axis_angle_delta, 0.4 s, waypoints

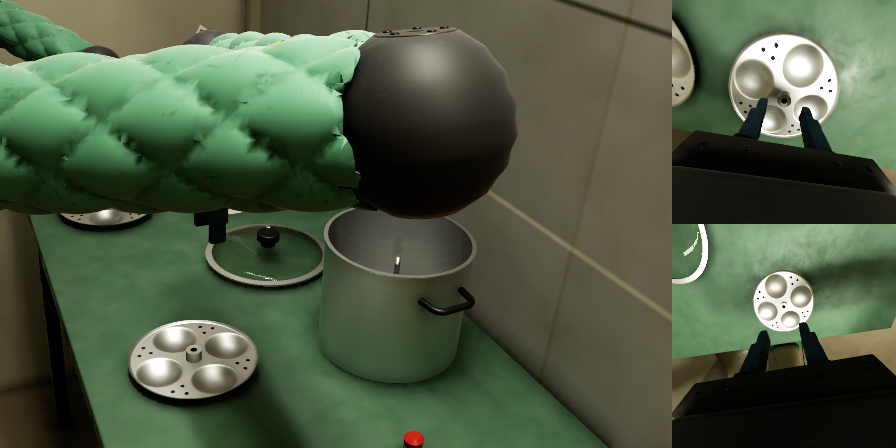R 509 -122 1004, -3 0 -100, 2 -100 0, 42. L 498 399 847, 0 0 -100, 0 -100 0, 46. Base. Camera 190 -975 1485, 46 76 -46, 88 -48 7

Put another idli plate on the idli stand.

right position: -2.2 0.4 -0.2; rotation: 0.00 -0.86 -0.51 1.8
left position: 0.0 0.0 0.0
base: 0.0 0.0 0.0
